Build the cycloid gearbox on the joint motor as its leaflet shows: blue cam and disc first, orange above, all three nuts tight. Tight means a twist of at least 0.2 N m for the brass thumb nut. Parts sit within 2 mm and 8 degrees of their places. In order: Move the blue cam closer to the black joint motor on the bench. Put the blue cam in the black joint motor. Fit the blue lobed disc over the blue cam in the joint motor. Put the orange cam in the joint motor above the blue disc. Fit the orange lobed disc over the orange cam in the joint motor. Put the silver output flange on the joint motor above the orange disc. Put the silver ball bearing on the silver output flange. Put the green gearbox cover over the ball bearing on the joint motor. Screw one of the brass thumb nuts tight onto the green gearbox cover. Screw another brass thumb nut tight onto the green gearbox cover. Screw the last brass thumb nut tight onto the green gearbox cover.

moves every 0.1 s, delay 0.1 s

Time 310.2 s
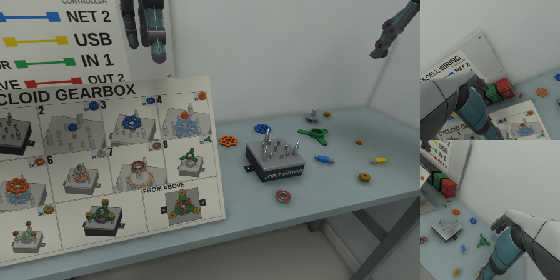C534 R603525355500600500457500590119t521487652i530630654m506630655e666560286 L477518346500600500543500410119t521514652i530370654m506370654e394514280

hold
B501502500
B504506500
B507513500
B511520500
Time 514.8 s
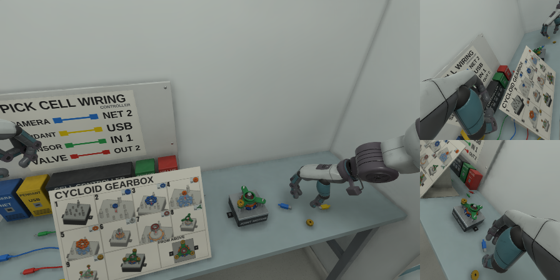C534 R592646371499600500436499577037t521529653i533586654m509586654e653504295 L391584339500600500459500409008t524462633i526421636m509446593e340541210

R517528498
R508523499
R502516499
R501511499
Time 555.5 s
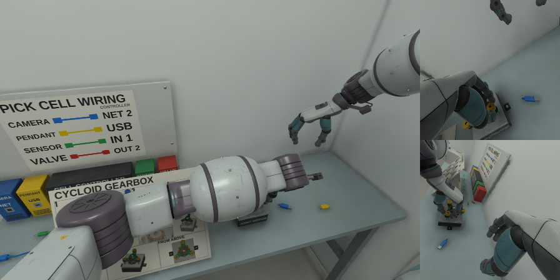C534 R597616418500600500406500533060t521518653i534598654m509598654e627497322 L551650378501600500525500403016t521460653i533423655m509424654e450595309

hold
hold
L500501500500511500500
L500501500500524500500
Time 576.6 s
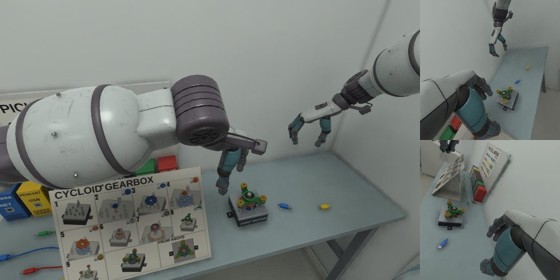C534 R597616418500600500406500533060t521518653i534598654m509598654e627497322 L515593345500600500459500409070t521487654i534397655m509396655e392559298

L501500500500500500500
hold
hold
hold
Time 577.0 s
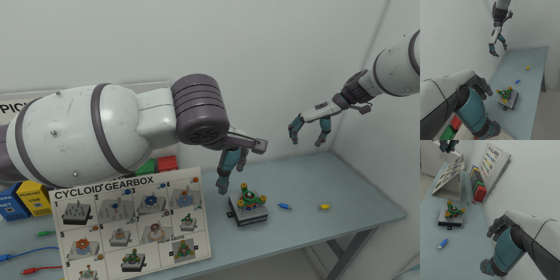C534 R597616418500600500406500533060t521518653i534598654m509598654e627497322 L516593345500600500459500409070t521487654i534397655m509396655e393559298

hold
hold
hold
hold
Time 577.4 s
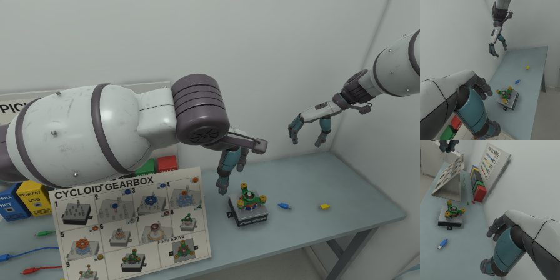C534 R597616418500600500406500533060t521518653i534598654m509598654e627497322 L516593345500600500459500409070t521487654i534397655m509396655e393559298

done
